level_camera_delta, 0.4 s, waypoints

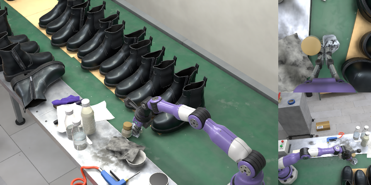R -64 1389 1378, -25 94 23, 67 0 74, 1. Camera 1402, -2 65 76, 100 4 0

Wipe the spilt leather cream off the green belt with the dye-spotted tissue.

R504500483500498500499
